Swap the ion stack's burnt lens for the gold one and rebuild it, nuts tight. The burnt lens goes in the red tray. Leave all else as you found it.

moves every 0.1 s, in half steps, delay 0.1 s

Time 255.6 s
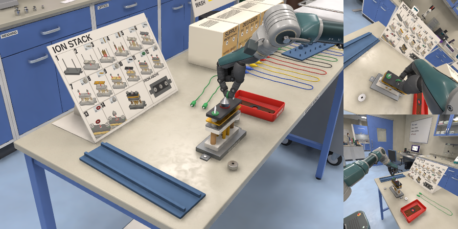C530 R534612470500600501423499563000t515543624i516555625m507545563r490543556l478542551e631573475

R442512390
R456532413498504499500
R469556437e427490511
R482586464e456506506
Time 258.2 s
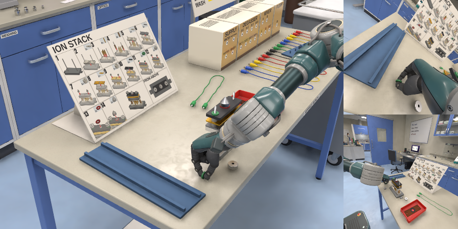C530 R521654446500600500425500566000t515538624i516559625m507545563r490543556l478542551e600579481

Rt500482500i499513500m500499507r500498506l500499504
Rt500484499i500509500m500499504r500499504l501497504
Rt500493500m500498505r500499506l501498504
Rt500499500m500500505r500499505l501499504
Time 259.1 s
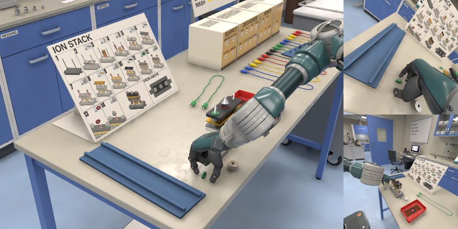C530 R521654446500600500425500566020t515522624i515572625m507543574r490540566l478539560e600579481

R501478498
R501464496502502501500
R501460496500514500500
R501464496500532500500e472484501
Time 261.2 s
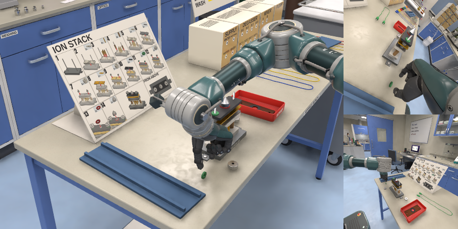C530 R522643446502600499564500577020t515523624i515572625m507543574r490540566l478539560e566577474

R487520506457492445500
R485520506459492446500
R488522504460492444500
R490522503463492447500
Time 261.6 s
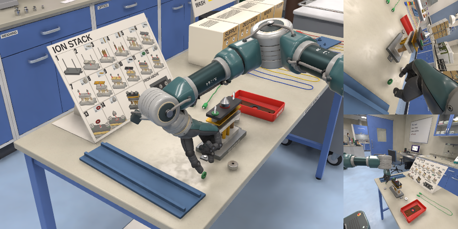C530 R521647447541586471559500581020t515523624i515572625m507543574r490540566l478539560e554574468

R495528503477494469500e431468449
R498532499493498489500e463488471
R503526499e489506490
R503522497
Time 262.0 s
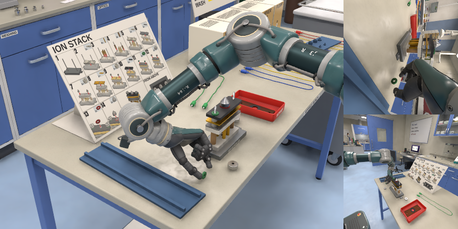C530 R520652447558571460557500582020t515523624i515572625m507543574r490540566l478539560e545572461

R501510498
hold
hold
Rt500502500i500498500
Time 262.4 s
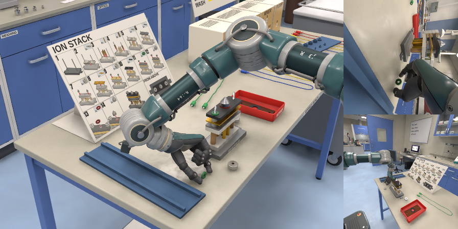C530 R520654447558572461557499582020t515523624i515572625m507543574r490540566l478539560e545572461

Rt500507500i500493500
Rt500511500i500489500
Rt500510500i500489500
Rt500502500i500498500
Rt501504498i501495498m500500498r500500497l501501498
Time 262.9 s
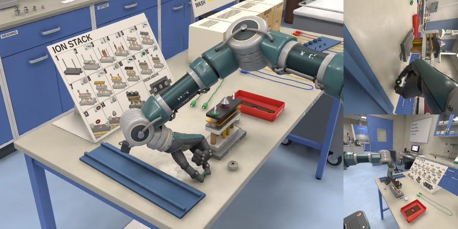C530 R520654447558572461557499582006t515532625i515562626m507543574r490540566l478539560e545572461

R501498498m500500497
R501492498t501507498i501494498m500500497r500500497l501500497
R501480496503500505500t500507499m500500497r500500497l500500498
R504462495514500522500m500500497r500500497l500500498
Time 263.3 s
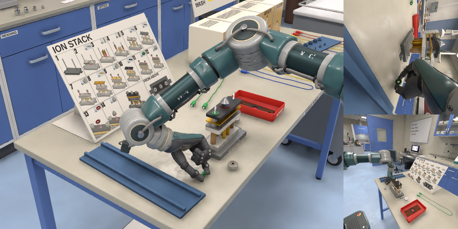C530 R520653447557572461557499582006t516532624i516561625m507543571r490540563l479539557e546571461

R507450492528500541500t500506499m500500497r500500497l500500498
R504456476536500555500
R495470460540500558500m500500497r500501498l500501498
R489478452540500558500
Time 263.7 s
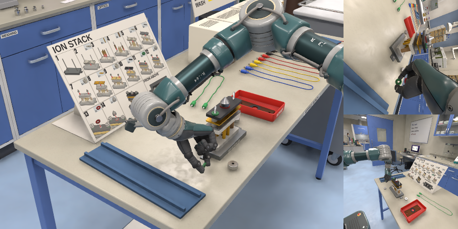C530 R520646445531593479556500583006t515532624i516562625m507543568r490540560l479540554e554559466

R489484452541502560500
R491496453544506563500
R491508453547510567500
R490516450549512567500
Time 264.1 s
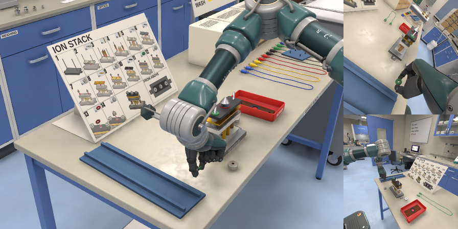C530 R515644436487599510558499581006t515532624i516562625m507543566r490541559l478541553e549555461

R490520454548512565500
R496528469539508553500e424542432
R503532486529504539500
R506522496516502520500
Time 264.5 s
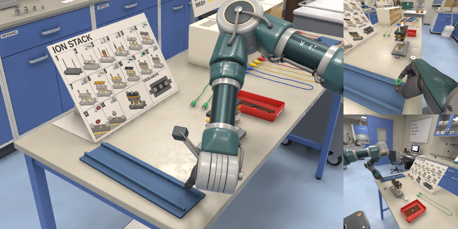C530 R512648429451577540563500578006t515532624i516561625m507543566r490541559l478541553e533563447

hold
Rt501505499i500496500m499501500r500501499
R501498498500500500500t501504499i500497500m499501501r500501500
R499500497r500500501l500500501
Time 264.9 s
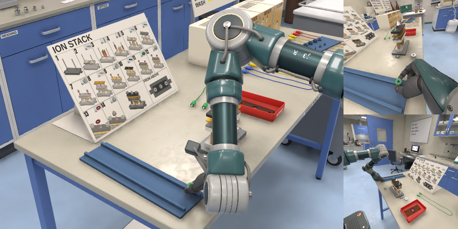C530 R512650430447572544564500577006t515532624i515562626m506544565r490542558l478541553e532565446

R499504497m500500502
R499508496r500500501
R501508496
hold
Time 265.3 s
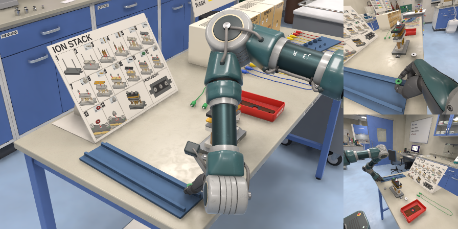C530 R512651429446572544564500577006t515533624i515563626m506544567r490542560l478541554e531566446

R501502498
R501500498
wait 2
Rt500502499i500498499
Rt500499500i500499500
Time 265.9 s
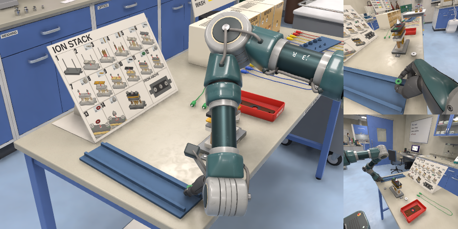C530 R512652430447572544564500577006t515533624i515563626m506544567r490542560l478541554e531566446

Ri500501500
Rt500498500i500502500
Rt500498500i500503500
Rt500497500
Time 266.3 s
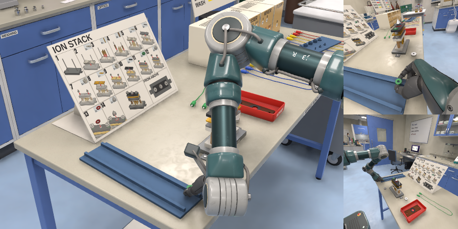C530 R512652430447572544564500577009t515531624i515564626m506544568r490542560l478541554e531566446

Rt500494500i500506500m500500502r500500502l500500502
Rt500494500l501498503
Rm500500502
Rm500500502r500500502l501499503
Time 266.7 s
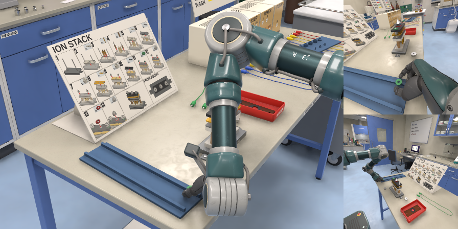C530 R512652430447572544564500577018t515525624i515570626m506544569r490542562l479539557e531566446

Rm500500502l500500502
Rm500500502r499500502
Rm500500502r499500502l500500501
Rm500500502
R501488498497500495500m500500502r500499501
R501468498490500486500
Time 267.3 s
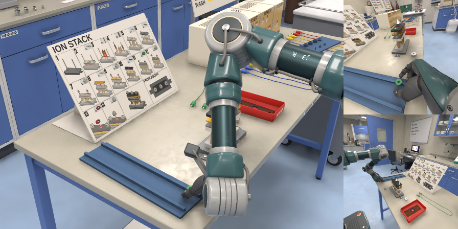C530 R512651430447572544564500577019t515523624i515571626m506544573r490541565l479539559e532565446

R498458499479500476500m500500501r500499501
R498460499470500464500
R501468498464500456500
R499472497463500454500
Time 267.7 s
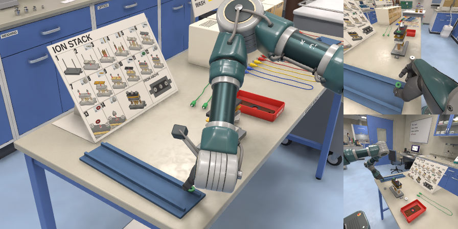C530 R512644429464588530564500577019t515523624i515571626m506544574r490540566l479539559e541556454

R498472499463498454500
R498474499463498454500
R499480497470500463500
R499490496485500482500
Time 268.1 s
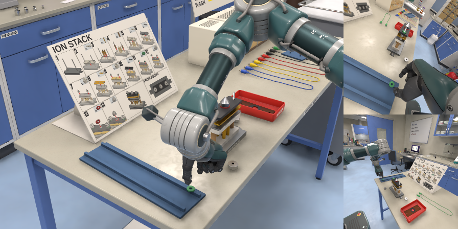C530 R513639429495600504564500577019t515523624i515571626m506544574r490540566l479539559e547554459

hold
hold
hold
Rt500499501i500501500m500500501
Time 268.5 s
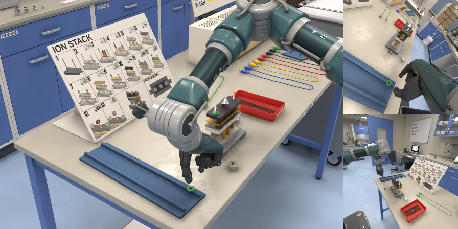C530 R513639428500600500564500577019t515523624i515571626m506544574r490540566l479539559e547554460

Rt500491502i501510502m499501512
Rt500479502i502521502m498509532
Rt500471499i505527499m498538546
Rt500475497i506523496m500559535
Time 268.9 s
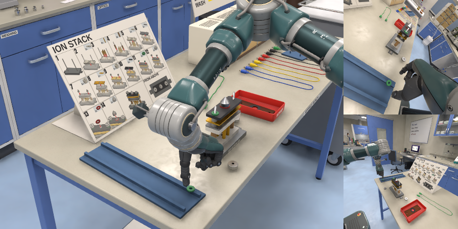C530 R513639428500600500564500577057t515503626i518593628m504555610r490540566l479539559e547554460

Rt500485497i506513497m502546515
Rm502527501
hold
hold
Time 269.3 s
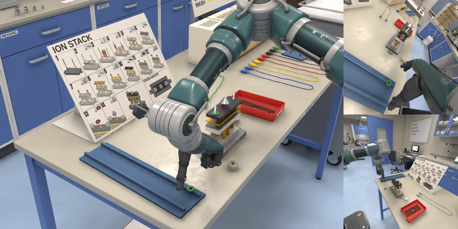C530 R513639428500600500564500577096t515488623i524606624m506605625r490540566l479539559e547554460

R501502498503500497500t500506501i500492501m500491500
R498504499506500496500t500512501i500486501m500487500
R498506499t500515501i500486500m500487500
R500506500t500512500i500488500m500488500
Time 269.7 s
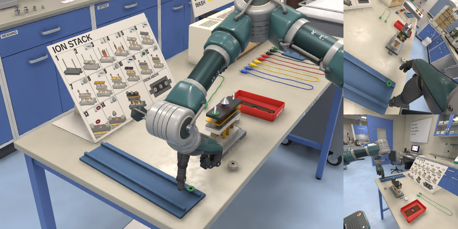C530 R513639429502600502563497577078t515500624i524592625m506594625r490540566l479539559e546555458

R500506500t500512500i500488500m500488500
R501506498t500513500i500487500m500488500
R499506497t500512500i500488500m500488500
R499504497t500510500i500493500m500488500
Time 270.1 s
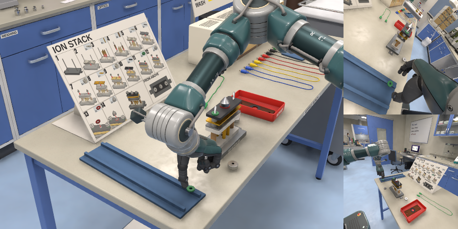C530 R513641429502600502564497577047t515515624i524576625m506578625r490540566l479539559e545556458

R500504500t500508500i500495500m500495500
R500506500t500502500i500497500m500496500
R500506500t500503500
R501504498i500498500m500497500r500500499
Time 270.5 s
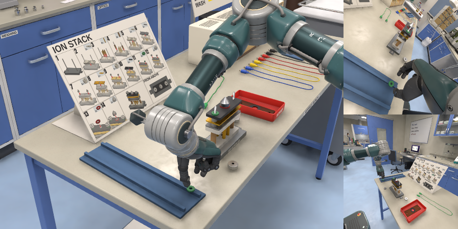C530 R512642429502600502564497577035t515522624i524571625m506571625r490540566l479539559e545556459

R499504497t500501500i500499500m501500500r501500500
R498506499t500501500
R500506500m500501500r500500501
R500504500
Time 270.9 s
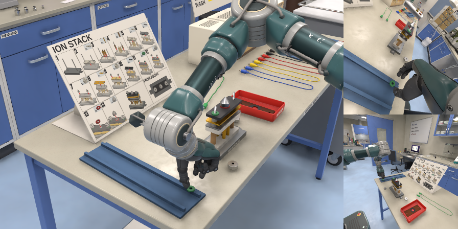C530 R512644430502600502563497577032t515523625i524570625m507571625r490540566l479539559e545557459

R500504500
R498504499
R499506497
R499506497
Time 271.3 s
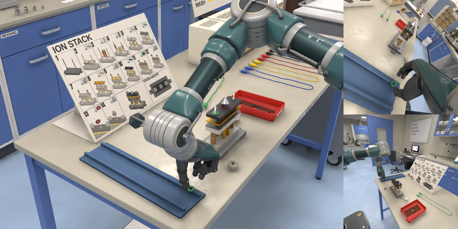C530 R512645430502600502563497577032t515523625i524570625m506571625r490540566l479539559e545558458

R500506500
R500504500
R500504500
R501506498
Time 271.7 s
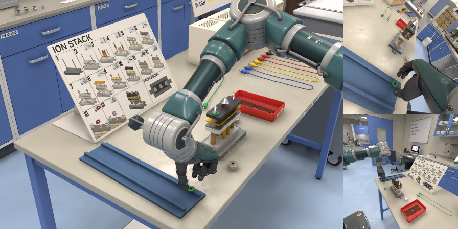C530 R512646431502600502563497577032t515523625i524570625m506571625r490540566l479539559e544559458

R501514498
R501522498
R501524498
R501518498
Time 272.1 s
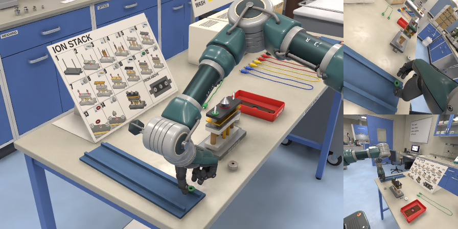C530 R512650431502600502563497577032t515523625i524570625m506571625r490540566l479539559e543561458

R501510498
hold
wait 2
Rt500505500i500495500m500495500
hold
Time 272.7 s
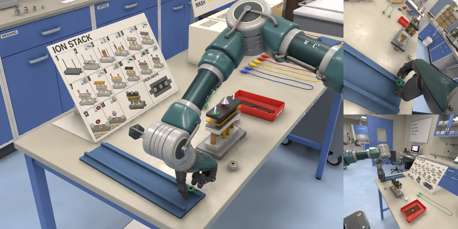C530 R512652431502600502563497577032t515524625i524570625m506570625r490540566l479539559e543562458

Rt500505500i500495500m500495500
Rt500505500i500495500m500495500
Rt500504500i500495500m500495500
Rt500504500i500495500m500495500
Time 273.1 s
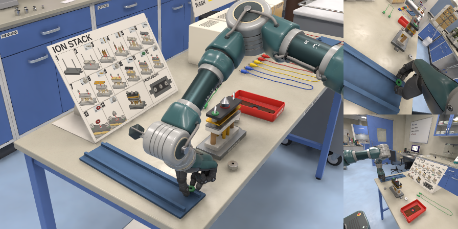C530 R511651431502600502563497577018t515530625i524563625m506563625r490540566l479539559e543562458

Rt500505500i500495500m500495500
Rt500501500i500499500m500499500
Rt500506498i499498499m500499499r500500499l500500499
Rt501510496i499496498m500497498r500500497l500500497
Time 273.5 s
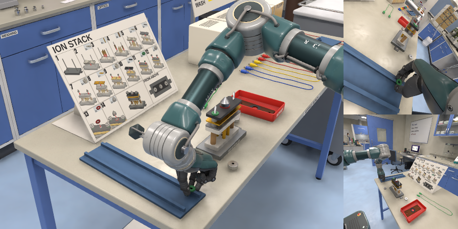C530 R512651431502600502563497577014t515531625i524560626m506560626r490540566l479539559e543562458

R501496496t501511497m500496498l501500497
R501492496i499494498m500495498r500500497l501501497
R501486498r500500497l501501497
R501482498r500500497
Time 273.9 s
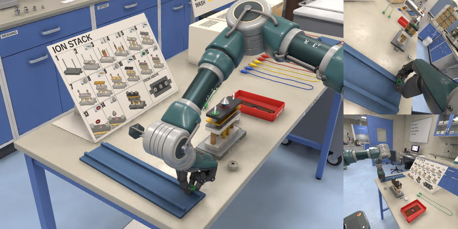C530 R511650430502600502563497577012t515534624i524560625m506560625r490540562l479540556e543561458

R501482498r500500497l500500498
hold
Rr500501497l500501498
hold
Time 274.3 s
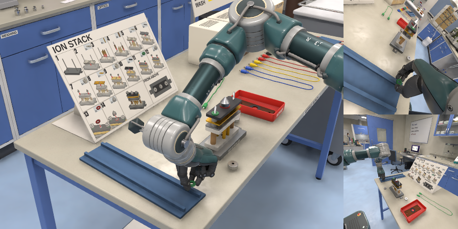C530 R511648431502600502564497577012t515533624i524560625m506560625r490541558l479540552e544560458

hold
R501474496500494500500r500501499l500501499e506478500
R501446496500488500500
R503420497500484500500
R503406497501480498500r499501499
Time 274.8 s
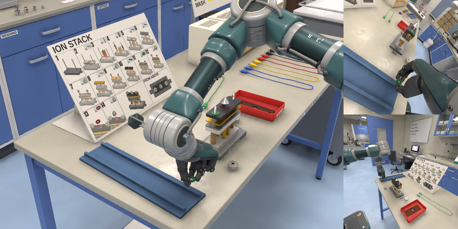C530 R511641430501600502559497581012t515533624i524560625m506560625r490542557l478542551e547553459

R502398501501478498500e535424497
R504400506500476500500e543414491
R513414517502470501500
R522432535502462501500
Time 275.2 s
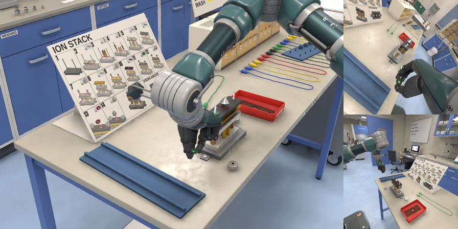C530 R512620432501600502544498590012t515533624i524559625m506560625r490542556l478542551e556538459

R533458564500454500500
R543478584501446498500
R553492600503438499500
R556496608502432501500
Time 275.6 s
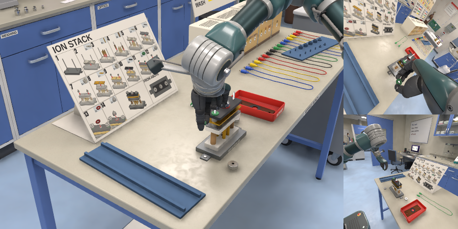C530 R520612447501600502510498600012t515533624i524559625m506560625r490542556l478542551e583540471

R558500608502432501500
R555500605502434501500
R552500602502434501500
R549498603502436501500
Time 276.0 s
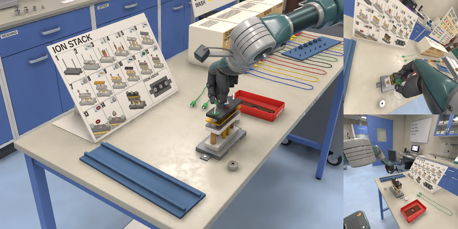C530 R532612470499600502461498592012t515533624i524559625m506560625r490542556l478542551e623564477

R550498601504440501500e624626458
R548498594504444501500
R540504575502454501500
R527512551502468501500
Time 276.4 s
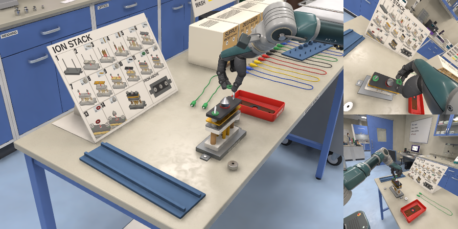C530 R542612491498600501427498568012t515533624i524559625m506560625r490542556l478542551e643584469

R514522526502482501500
R506530508
R502526501
hold
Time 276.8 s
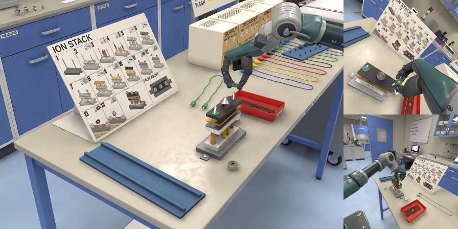C530 R545617496498600501419497559012t515533624i524559625m506560625r490542556l478542551e645586466

hold
hold
R500504494
R500510494
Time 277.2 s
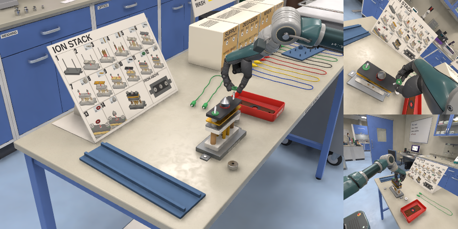C530 R545618496497600502419497559012t515533624i524559625m506560625r490542556l478542551e646586466

R499510496
R499506496
R501506498
R501506498
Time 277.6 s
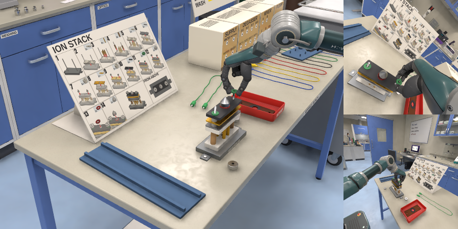C530 R545620496498600502419497559012t515533624i524559625m506560625r490542556l478542551e646586466

hold
hold
hold
R501506496
R501512496500498500500
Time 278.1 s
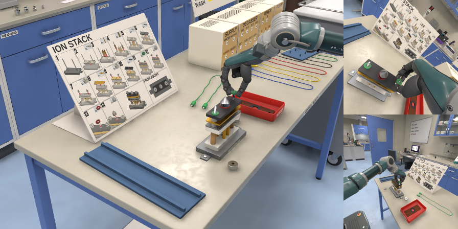C530 R545621496498600502419497559012t515533624i524559625m506560625r490542556l478542551e646587466

R501514498
R501512498
hold
R501502496
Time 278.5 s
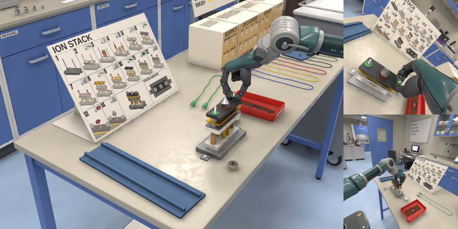C530 R545624496498600501419497558012t515533624i524559625m506560625r490542556l478542551e646587466

hold
hold
hold
R499500497499500497500t501505499i499497499m500497499
R499500497497500495500t500499500i500499500m500499500
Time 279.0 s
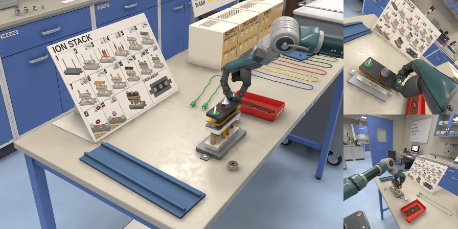C530 R545624496498600501419497558012t515534624i524560625m506560625r490542556l478542551e646586466

Ri500501500m500501500
Rt500499500i500502500m500502500
Rt500498500i500503500m500503500
R501494496t500497500i500503500m500503500
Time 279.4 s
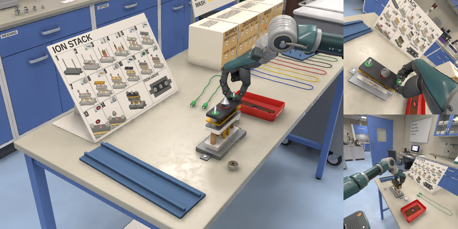C530 R545624496500600500419500559015t515532624i524561625m506562625r490542556l478542551e645586467

R501474496t500490500i500509500m500509500r500500503l500499501
R501454498t500489500i500510500m500509500r500499504l501498505e492504504
R503448505t500493500i500507500r501497504l500499504
R508456515r500499505l500499502
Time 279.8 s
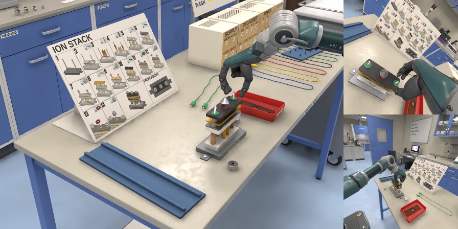C530 R545618496500600500419500559034t515522625i524571625m506571625r490541560l479540554e644586467

R517472537r500500504l500500502
R524490561r500501503
R531510576r500500502
R531522578r500500502l500500502
